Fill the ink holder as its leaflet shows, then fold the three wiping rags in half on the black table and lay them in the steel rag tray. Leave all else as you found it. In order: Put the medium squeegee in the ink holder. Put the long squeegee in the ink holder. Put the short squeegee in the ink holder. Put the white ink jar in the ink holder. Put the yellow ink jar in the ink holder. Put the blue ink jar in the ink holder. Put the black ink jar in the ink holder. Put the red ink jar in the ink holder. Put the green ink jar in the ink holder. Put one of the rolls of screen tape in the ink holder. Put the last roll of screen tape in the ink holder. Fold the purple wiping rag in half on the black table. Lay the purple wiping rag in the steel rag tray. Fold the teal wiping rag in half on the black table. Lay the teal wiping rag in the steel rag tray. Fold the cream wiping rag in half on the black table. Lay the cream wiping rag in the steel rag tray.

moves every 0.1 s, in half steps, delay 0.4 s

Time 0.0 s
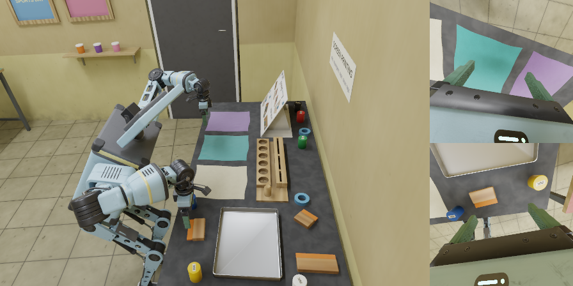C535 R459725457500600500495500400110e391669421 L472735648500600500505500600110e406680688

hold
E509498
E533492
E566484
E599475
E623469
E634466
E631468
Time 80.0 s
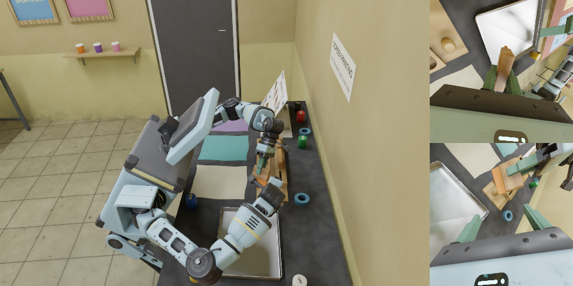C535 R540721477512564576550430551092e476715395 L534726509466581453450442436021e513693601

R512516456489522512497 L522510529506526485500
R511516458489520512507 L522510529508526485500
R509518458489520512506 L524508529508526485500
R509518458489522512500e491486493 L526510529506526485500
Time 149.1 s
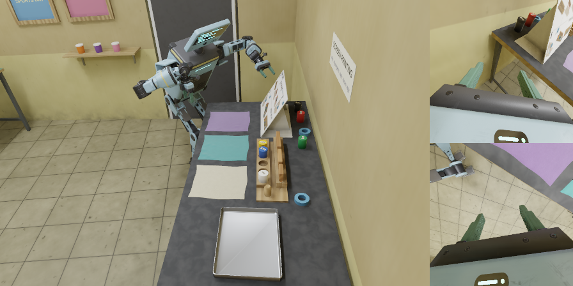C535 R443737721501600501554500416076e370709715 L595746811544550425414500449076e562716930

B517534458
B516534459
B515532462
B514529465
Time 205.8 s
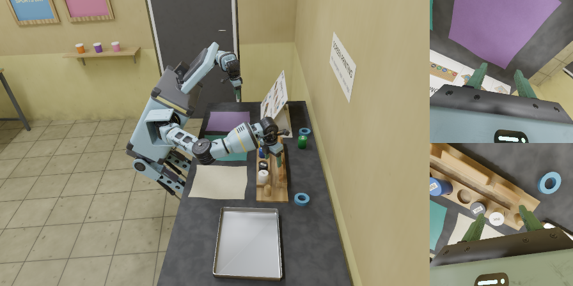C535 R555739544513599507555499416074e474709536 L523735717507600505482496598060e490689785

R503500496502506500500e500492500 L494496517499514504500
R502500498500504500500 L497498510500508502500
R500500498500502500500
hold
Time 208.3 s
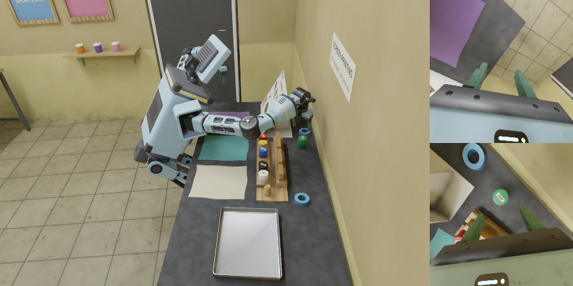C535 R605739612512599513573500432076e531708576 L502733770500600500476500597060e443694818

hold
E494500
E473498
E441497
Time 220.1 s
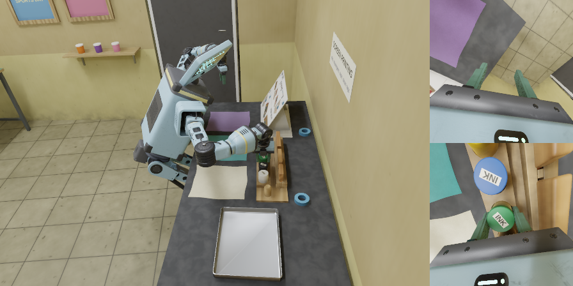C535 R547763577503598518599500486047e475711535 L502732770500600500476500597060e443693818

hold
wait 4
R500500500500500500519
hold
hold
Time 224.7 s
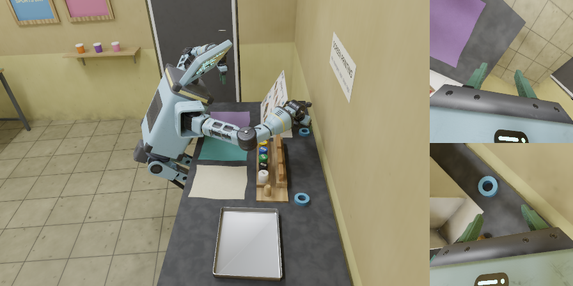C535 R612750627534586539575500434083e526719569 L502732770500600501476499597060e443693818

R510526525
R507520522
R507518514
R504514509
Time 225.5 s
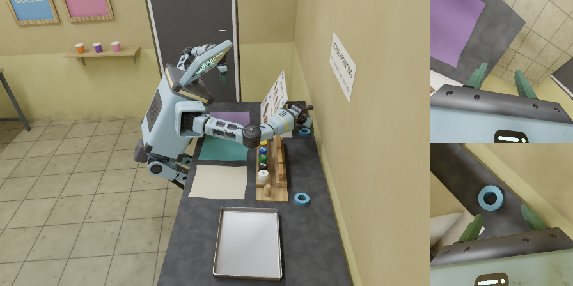C535 R618761638534586538575500434083e532724581 L502732770500600501476500597060e443693818

hold
R501500502
R502500506
R501502509
R501502509
R502504511
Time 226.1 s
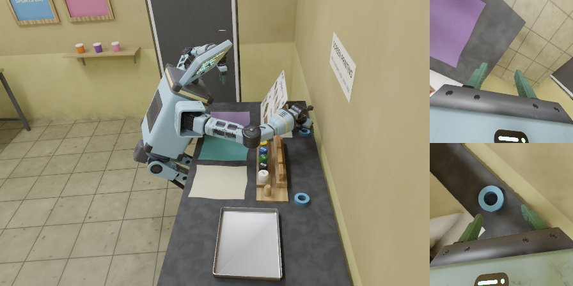C535 R618762639534586538575500434083e532725581 L502732770500600500476500597060e443693818

R502504511
R502504511
R502504511
R501504512
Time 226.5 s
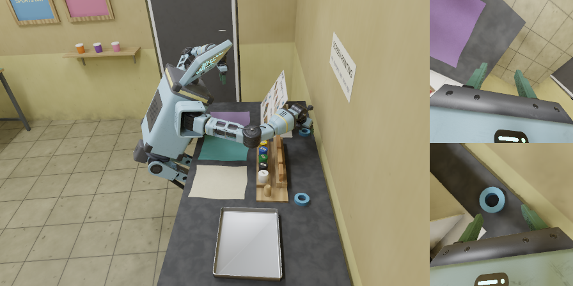C535 R619762641534586538575500434083e533725582 L502732770500600500476500597060e443693818

R500504510
R501504512
R502504511e505492507
R502506511e505494507
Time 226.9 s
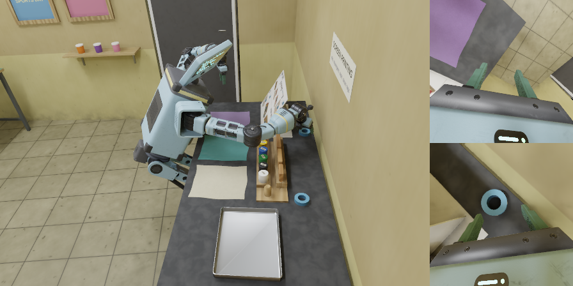C535 R619763643534586538575500434083e534725584 L502732770500600501476500597060e443693818

R501504509
R501504509
R502504511
R502506511
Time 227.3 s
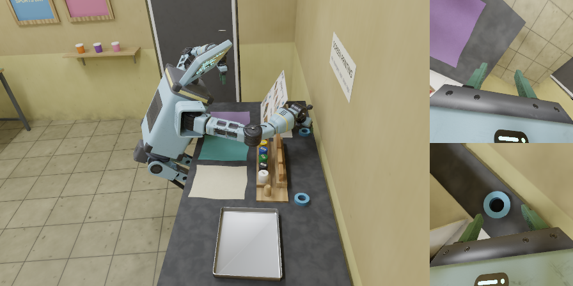C535 R619764646534586538575500434083e534725586 L502733770500600501476500597060e443693818

R502506511
R503506508
R503508508
R503508508
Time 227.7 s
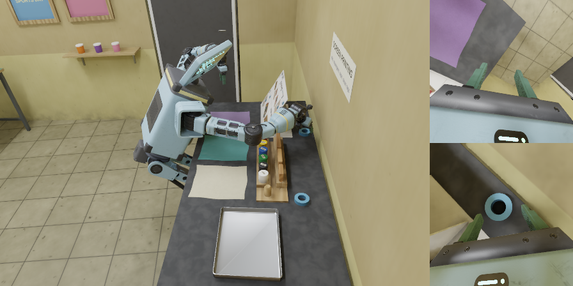C535 R620765648534586538575500434083e535725587 L502732770500600500476500597060e443693818

R503508508
R502510506
R502510503
R502510503
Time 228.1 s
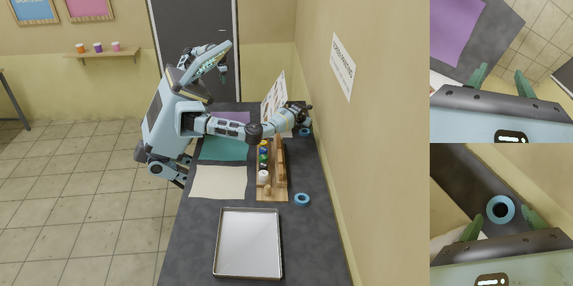C535 R620767650534586538575500434083e536726589 L502732770500600501476500597060e443693818

R502510503
R504510502
R504510502
R502510503
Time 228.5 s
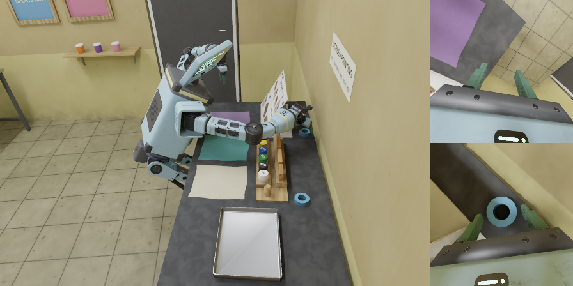C535 R621769651534586538575500434083e536726590 L502732770500600501476500597060e443693818

R502508503
R502508503
R501506502
hold
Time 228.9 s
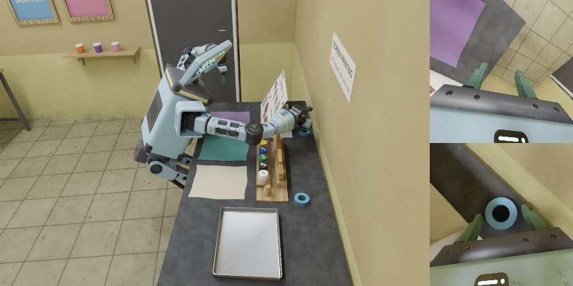C535 R622771651534586538575500434083e536728592 L502732770500600501476500597060e443693818

hold
R500500500500500500460
R500500500500500500460
R500500500500500500460
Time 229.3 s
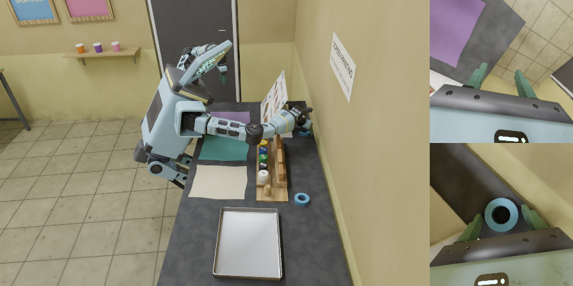C535 R622773652534586538575500434083e536728593 L502732770500600500476500597060e443693818

R500500500500500500490
R500500500500500500490
R500500500500500500490
hold
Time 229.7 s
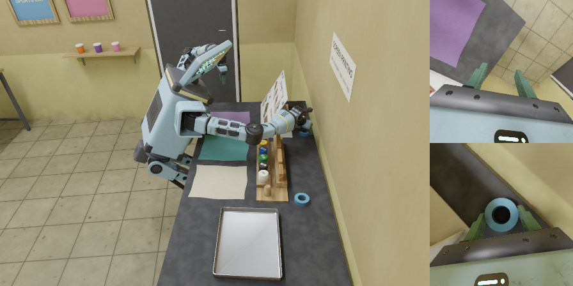C535 R622773652534586538575500434067e536728593 L502732770500600500476500597060e443693818

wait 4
R500498500
R500494500
R500486500
R499480498
R498478494
R498476489
R498474479
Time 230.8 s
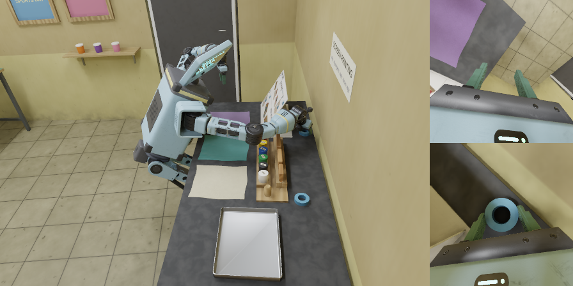C535 R622772652534586538575500434067e536728593 L502732770500600500476500597060e443693818

R497474471
R495476460
R491478455
R485474450
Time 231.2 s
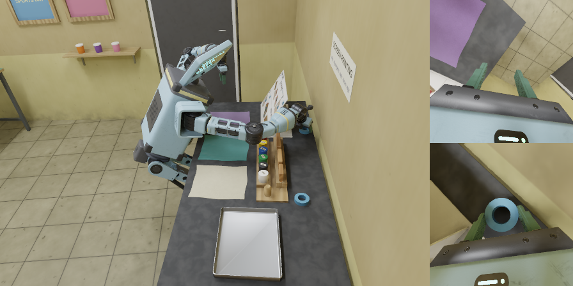C535 R622767650534586539575500434067e536726591 L502732770500600500476500597060e443693818

R479470449e479484451
R471466447
R466462446
R461458447
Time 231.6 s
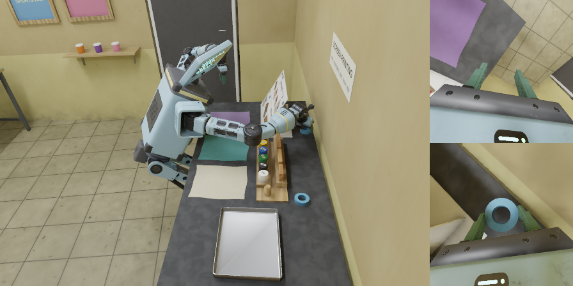C535 R620762643534586538575500434067e534724585 L502732770500600500476500597060e443693818

R458456446
R458454446
R459454448
R458454446
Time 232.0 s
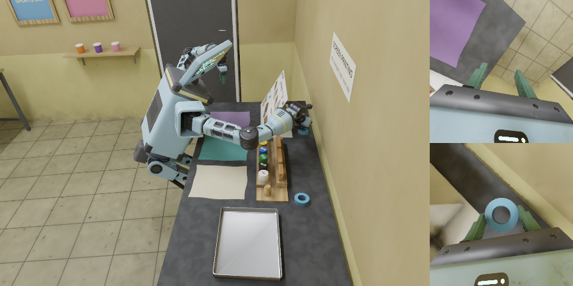C535 R613754629534586538575500434067e529721573 L502732770500600500476500597060e443693818

R459456443
R459462441
R458470442500498500500
R457482440500496500500
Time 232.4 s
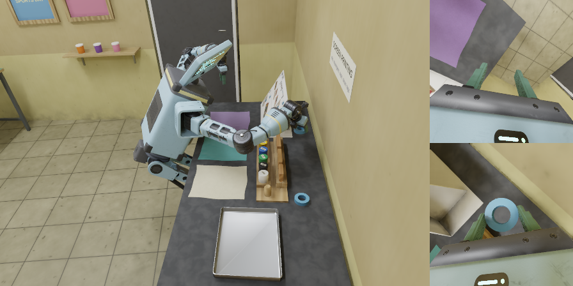C535 R604744618534586538575500434067e521718562 L502733770500600500476500597060e443693818

R453492438500494500500
R452498436501494502500
R450500435501494502500
R449500433500494500500
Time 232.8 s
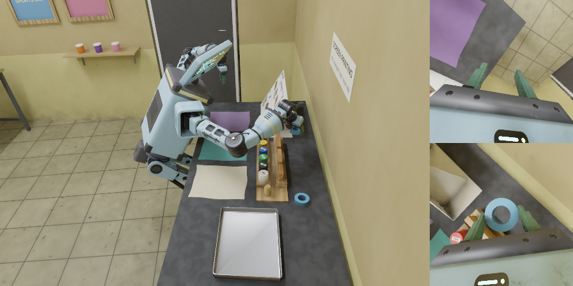C535 R595736605534586539575499434067e512716553 L502732770500600500476500597060e443693818

R449498433500494500500
R449498433500494500500
R449500433500494500500
R450500435498494501500
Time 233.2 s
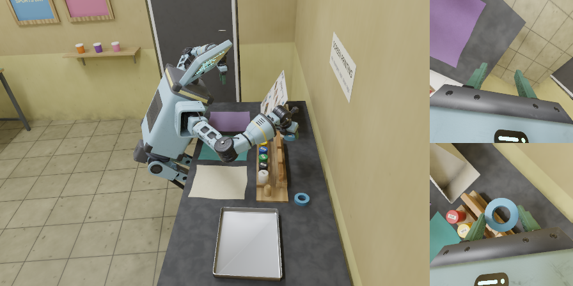C535 R585735592532586540578500437066e499715544 L502732770500600500476500597060e443693818

R453498435499494503500
R452498433501494502500e451494485
R450500435500494500500
R450498435500494500500
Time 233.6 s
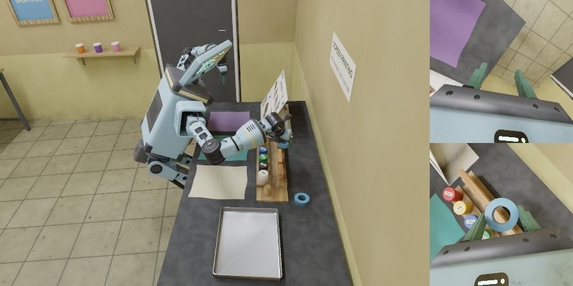C535 R572735575531585542581499441066e485712537 L502732770500600500476500597060e443693818

R450500435500494500500
R450502435500494500500
R453502435498494501500
R460508438
